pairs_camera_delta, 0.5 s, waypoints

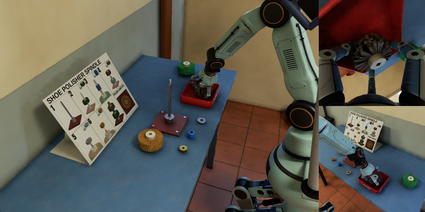R 224 -93 1455, -7 45 89, -13 -89 44, 94, tips 0 -54 147, 49 28 147, -47 26 147. Camera 815, 0 -82 -58

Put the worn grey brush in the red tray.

position x=+0 y=-1 z=+0 rotation rx=+0.0 ry=-0.1 rz=+0.0 grip=+10 thumb thumb_x=+0 thumb_y=-6 thumb_z=+0 index index_x=+5 index_y=+3 index_z=+0 middle middle_x=-5 middle_y=+3 middle_z=+0
